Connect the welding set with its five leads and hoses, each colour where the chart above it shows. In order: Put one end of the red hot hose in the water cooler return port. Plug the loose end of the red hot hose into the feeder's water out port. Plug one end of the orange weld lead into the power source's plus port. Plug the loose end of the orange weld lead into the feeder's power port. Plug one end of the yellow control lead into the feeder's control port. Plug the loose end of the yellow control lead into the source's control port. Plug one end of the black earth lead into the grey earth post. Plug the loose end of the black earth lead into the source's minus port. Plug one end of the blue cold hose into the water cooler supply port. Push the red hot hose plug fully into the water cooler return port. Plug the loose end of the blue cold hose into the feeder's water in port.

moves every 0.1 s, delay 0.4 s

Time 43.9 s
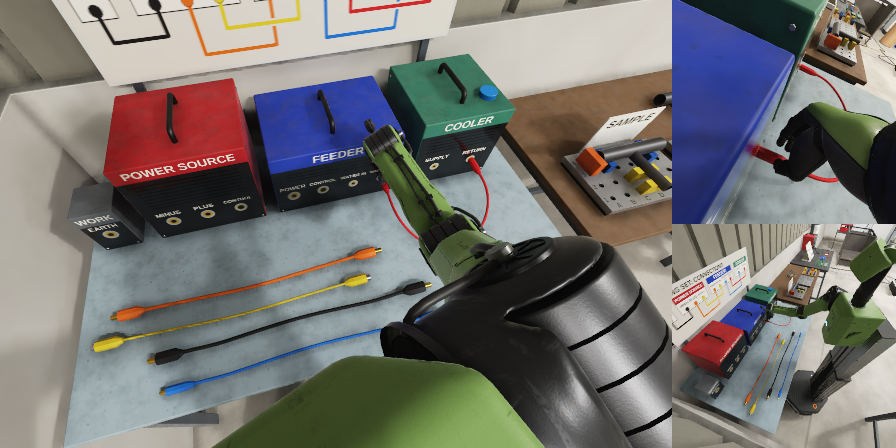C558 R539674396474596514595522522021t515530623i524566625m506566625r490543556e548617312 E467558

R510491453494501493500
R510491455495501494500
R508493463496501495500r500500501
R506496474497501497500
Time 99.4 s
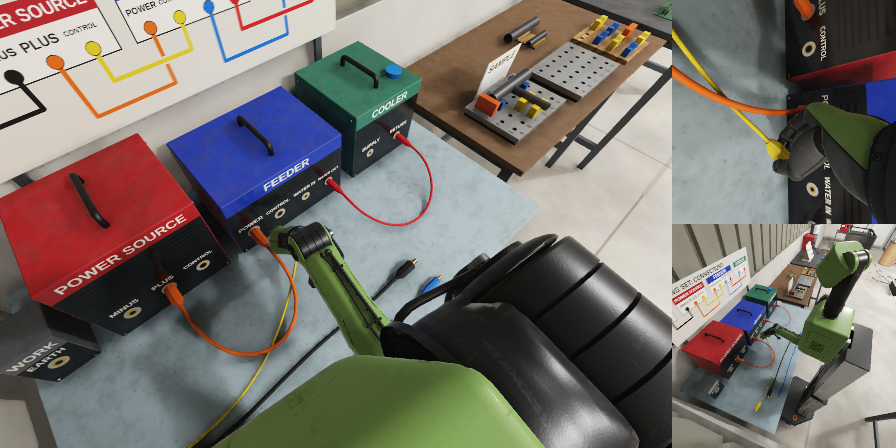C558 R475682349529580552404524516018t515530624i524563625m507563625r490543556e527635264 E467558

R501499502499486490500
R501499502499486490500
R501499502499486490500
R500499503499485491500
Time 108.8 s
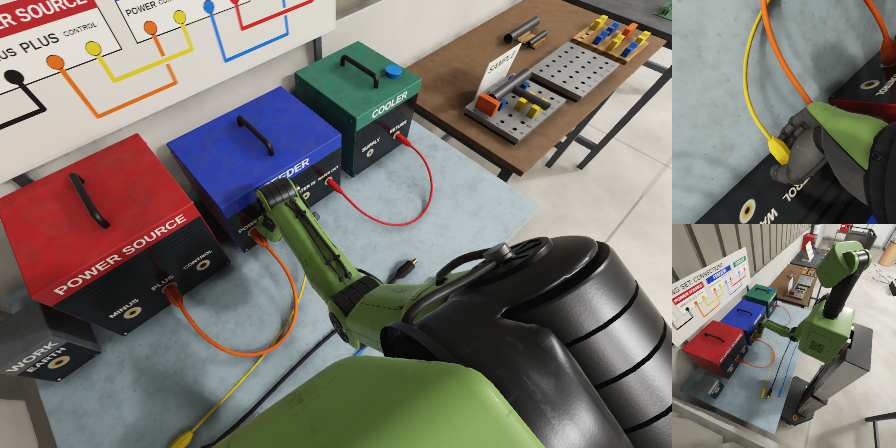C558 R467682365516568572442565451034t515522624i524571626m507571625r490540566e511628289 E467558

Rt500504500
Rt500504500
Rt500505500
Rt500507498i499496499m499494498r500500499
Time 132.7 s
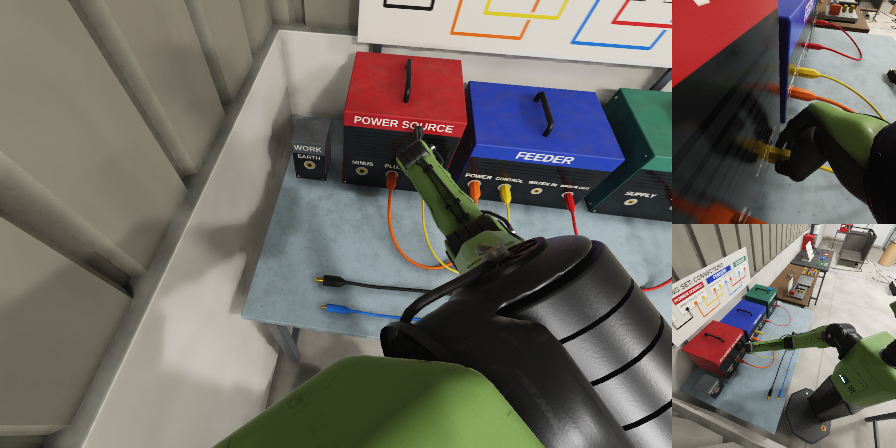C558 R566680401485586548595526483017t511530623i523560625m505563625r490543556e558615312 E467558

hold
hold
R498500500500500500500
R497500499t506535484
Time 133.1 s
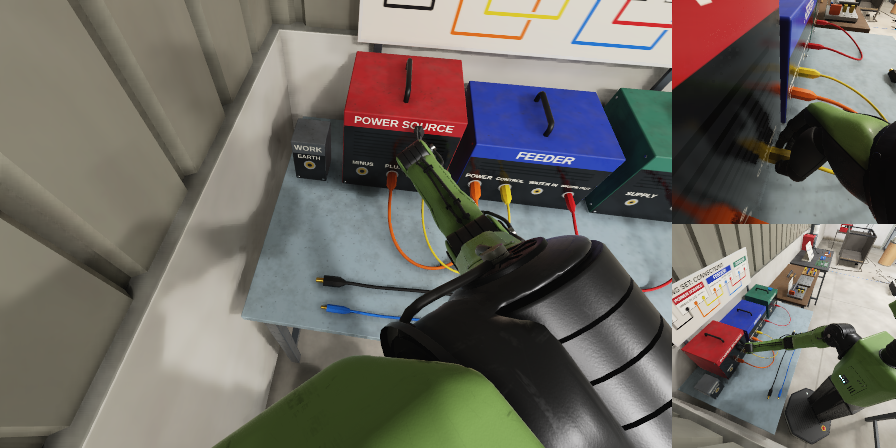C558 R566679400485586549595526483017t512530624i524560625m505563625r490543556e559615310 E467558

hold
R498500499t504527489i498487495m500485493
R498500500t501510497i499495498m500495498
Rt500499500i500501500m500501500
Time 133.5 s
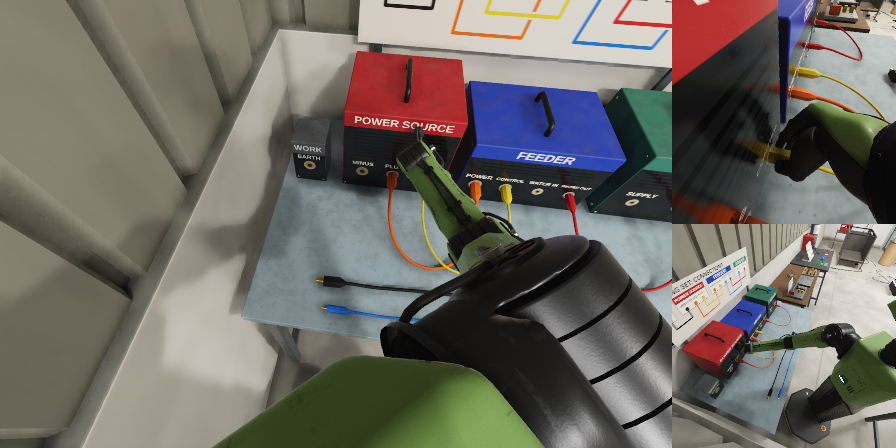C558 R566679399485586549595526483017t512530624i524560625m506563625r490543556e559615310 E467558

R499495498500500499500t500498500i500502500m499502500
R500488494499500498500t500497500i500503500m499503500
R499481483498501496500t500496500i500504500m500503499
R498476471496502494500t501492500i500509500m500508499r500498504
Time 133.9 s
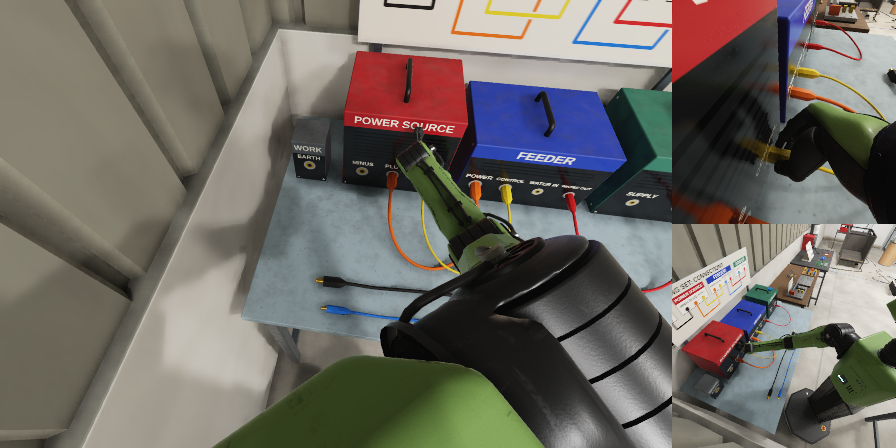C558 R566679399485586549595526483018t513529624i524561625m506564626r490543556e559615309 E467558

R495478461495502494500t502494501m501506500r500497506
R493482454495502495500i500506500r500498508
R492487451495501495500
R493490451496501496500t501500500r500500504
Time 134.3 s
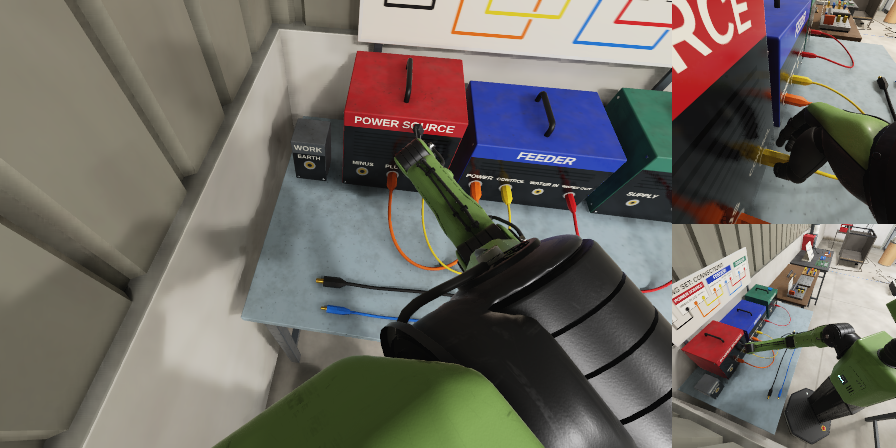C558 R565674394490588547596521482026t512526624i524566625m506568625r490543556e563616306 E467558

R494493460496501498500
R495496471497501498500
R496498485498500499500
R498500495
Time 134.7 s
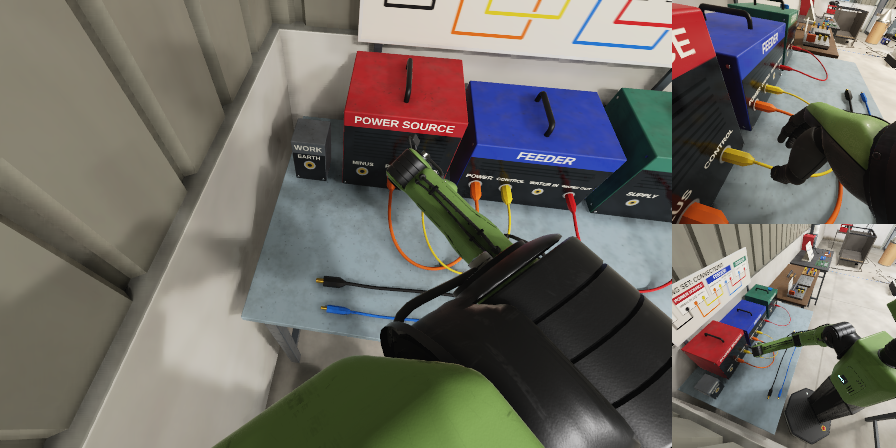C558 R563666374497591542597513479038t514520625i524573625m506573626r490540564e571618297 E467558

hold
hold
hold
hold
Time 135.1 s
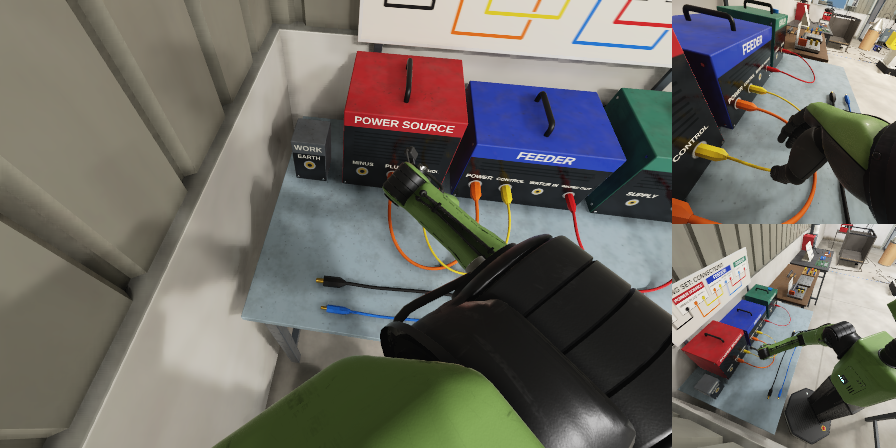C558 R561664364499592539597510478037t515521624i524573625m506573626r490540566e575619290 E467558

R499500500
hold
R499500500500500500500
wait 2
B499500500
B491500494
B476500485
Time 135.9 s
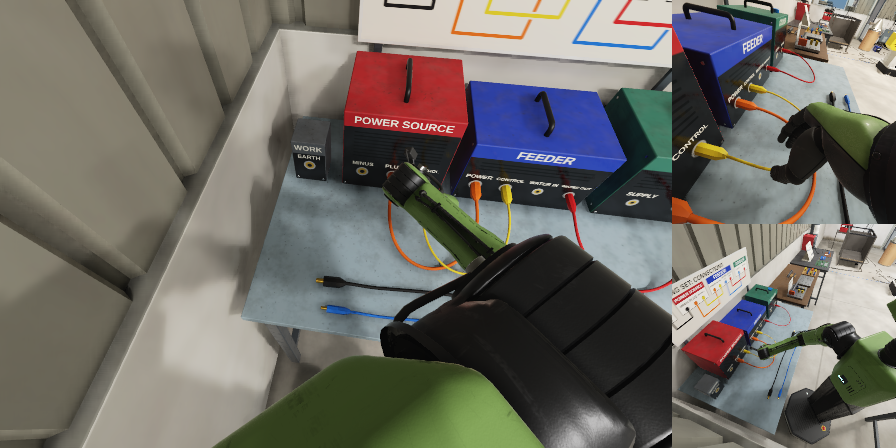C558 R561664364499592538597510478037t515521624i524573625m506573626r490540566e575619290 E467558

B461500482
B454500483
B456500483
B466499488
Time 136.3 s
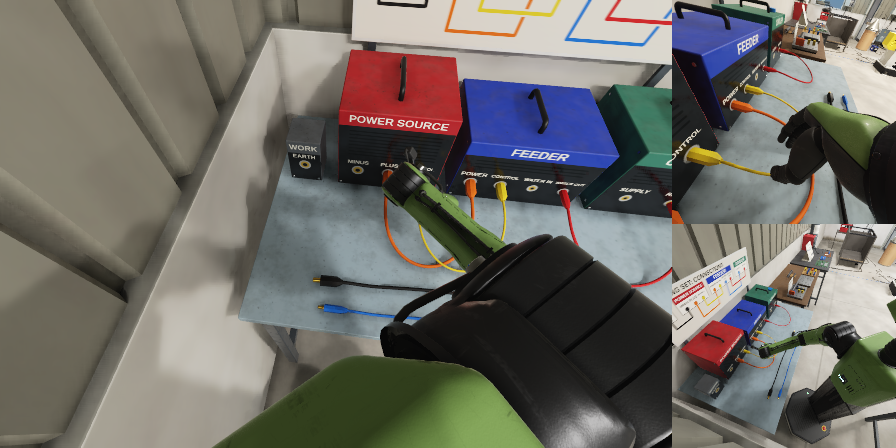C559 R562665363500592538597510477037t515521624i524573625m506573626r490540566e575619290 E467558

B481499498
B490498509
B485498518
B478498525
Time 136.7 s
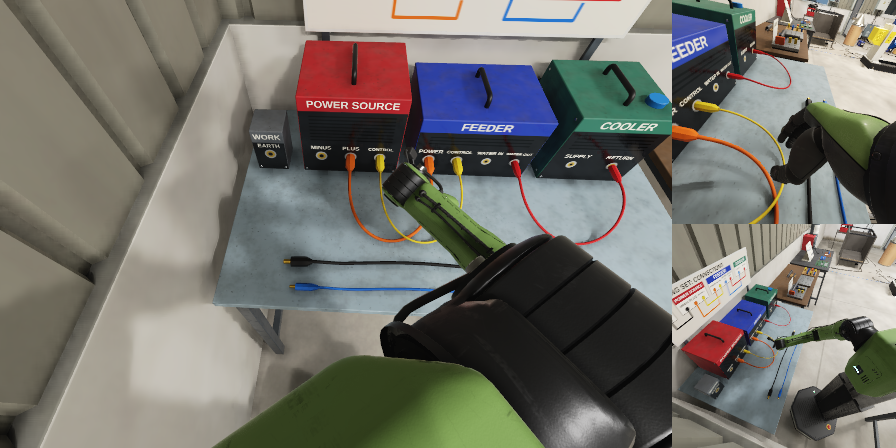C558 R560664365499592539597511478037t515521624i524573625m506573626r490540566e572619294 E467558

B481498523
hold
hold
hold
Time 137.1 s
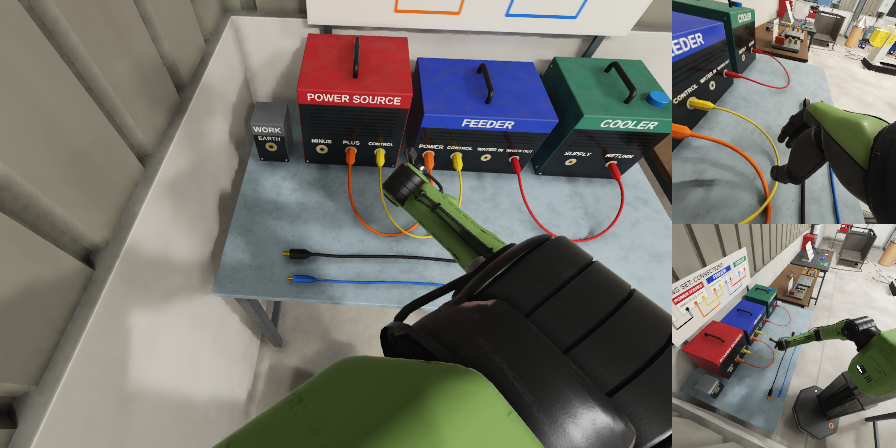C559 R562665363500593538597510478037t515521624i524573625m506573626r490540566e576619288 E467558

hold
hold
hold
hold
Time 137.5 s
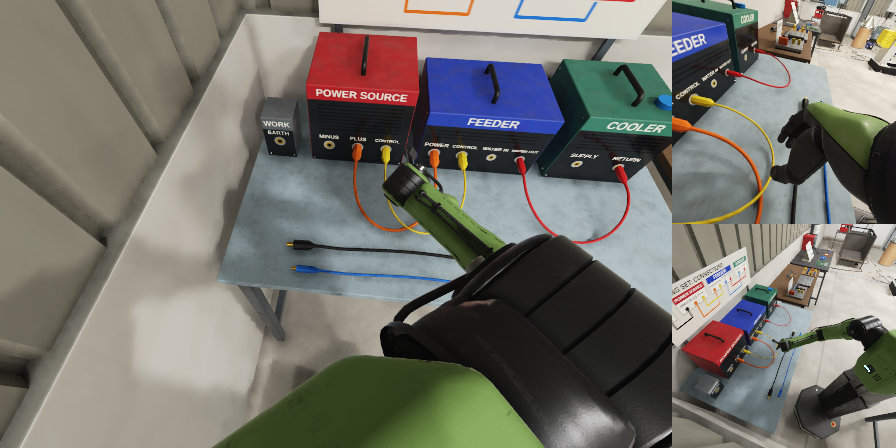C558 R561664364499592539597510478037t515521624i524573625m506573626r490540566e575619290 E467558

hold
hold
hold
R496500498499497501500 B500500500
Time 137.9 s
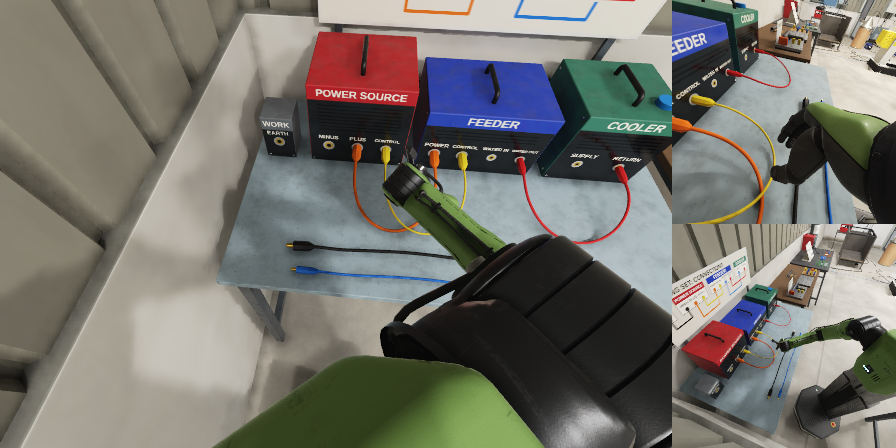C558 R561664364499592539597510478037t515521624i524573625m506573626r490540566e574619291 E467558

R491501498498492501500
R484503499497487502500
R479505499496484503500
R477505499497483503500
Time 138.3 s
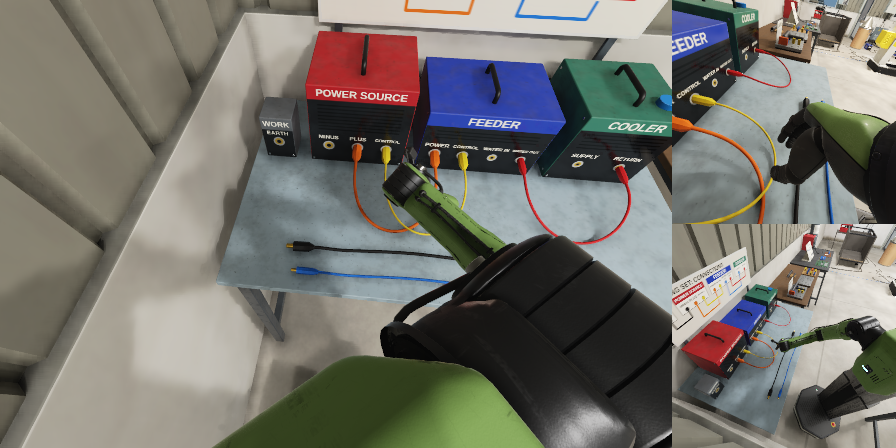C558 R561664364499592538597510478037t515521624i524573625m506573626r490540566e575619289 E467558

R476505498497483503500
R476505498497482503500
R476505498498482503500
R476505498499482503500
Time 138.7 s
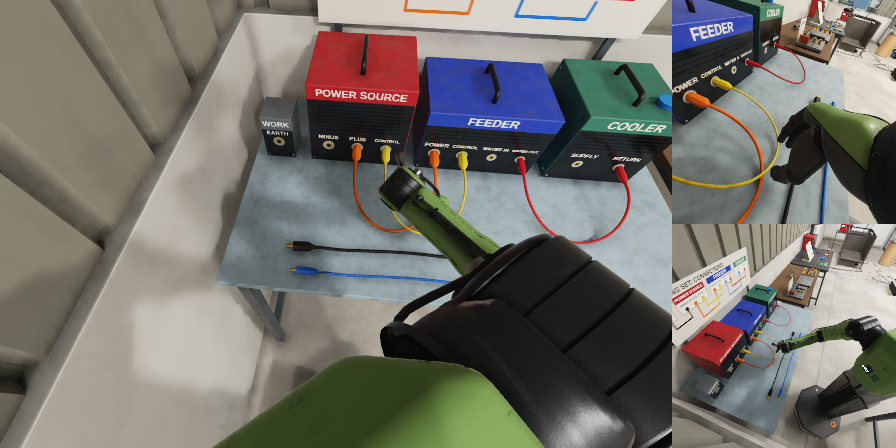C558 R553666363489594532599513497037t515521624i524573625m506573626r490540566e574620288 E467558

R475506498499482503500
R475505498499482503500
R475505498500482502500
R474506497501481502500
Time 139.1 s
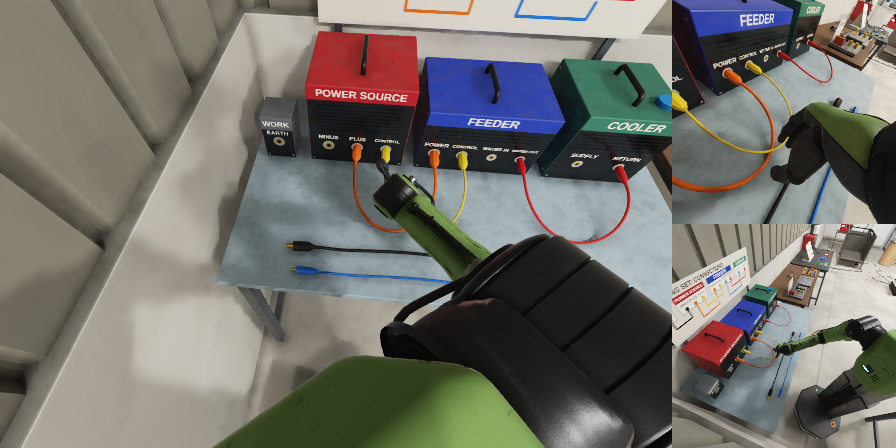C558 R543668363477594525596517523037t515521624i524573625m506573626r490540566e572622285 E467558

R474506497501482502500t500499500m500501500
R475505497502482502500
R475505498503482502500
R474506497503482502500
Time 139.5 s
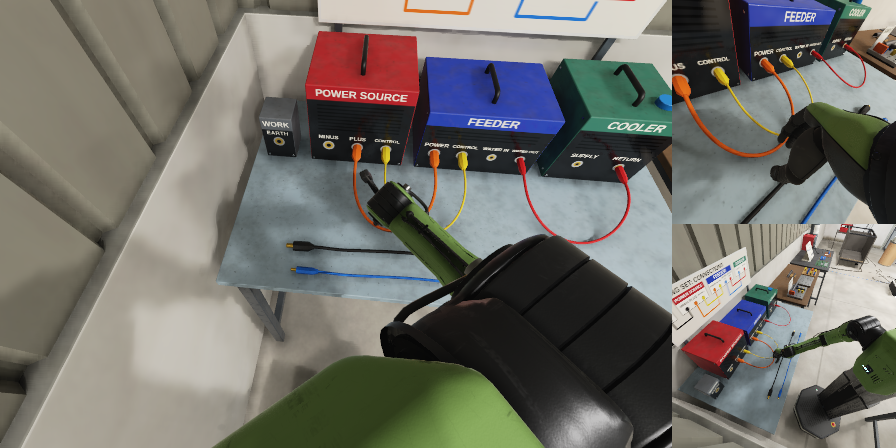C558 R532671362468593516586521547037t515521624i524573625m506573626r490540566e570624282 E467558

R473506497504482502500
R473506497504482502500
R473506498505483501500
R472506498505483501500
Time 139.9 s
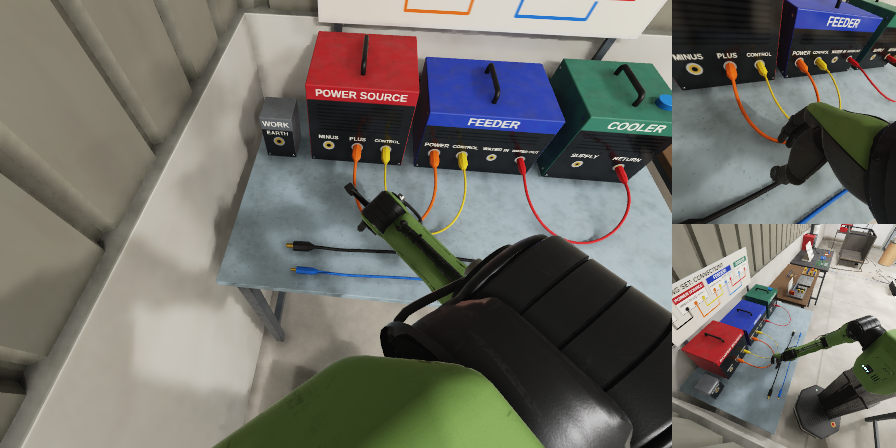C558 R521673361462592509569521569039t515520624i524573625m506574626r490540566e566627278 E467558

R471506497506483501500i499501500
R472506497507483501500
R472506497508483500500i500501500
R471505497509484500500
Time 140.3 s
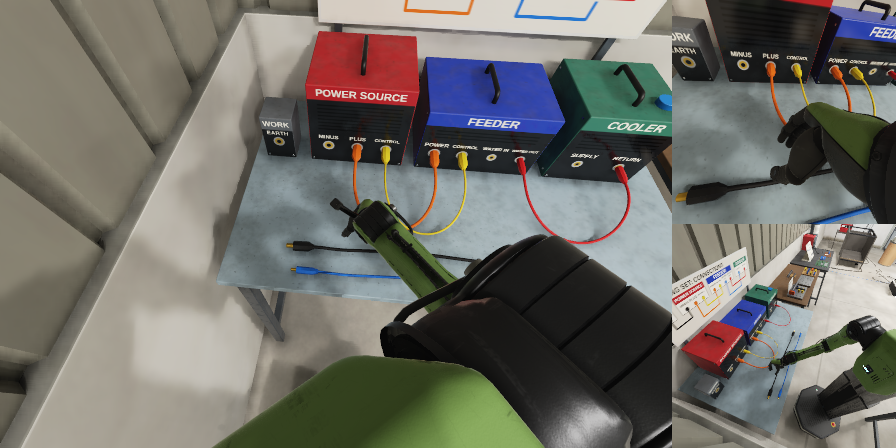C558 R509675360459591505548517586039t515520624i524573625m506574626r490540566e561629274 E467558

R470506496509485500500
R466508495508486500500
R462511495506488501500
R467511496503493501500
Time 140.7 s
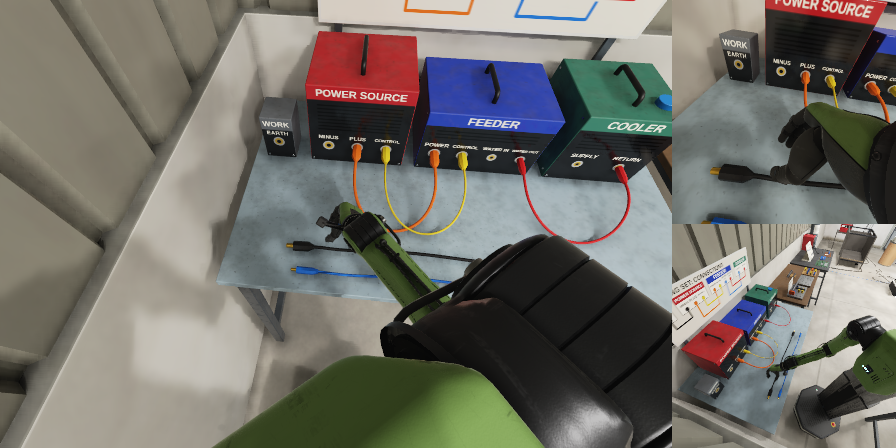C558 R496678359458591504525507597039t515520624i524574625m506574626r490540566e555632271 E467558

R476508497500497502500
R487505498
hold
hold
